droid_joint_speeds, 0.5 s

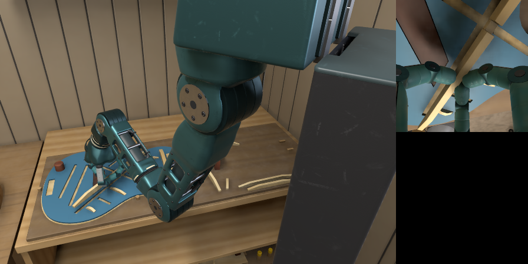R joints 12 18 105 10 -87 165, 509 -73 43, -5 -1 -100, -99 -9 5, 7, tips 0 -17 136, 9 5 134, -8 5 135. Torso joints 696. Base. Camera -124 366 665, 47 -71 -52, -83 -56 0

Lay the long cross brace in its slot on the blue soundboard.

[0.00, 0.00, -0.02, 0.00, 0.02, 0.00, 1.00, 0.000, 0.000, 0.000, 0.000, -0.002, 0.002, 0.000, 0.000, 0.002, 0.000, 0.000, 0.000, 0.000]
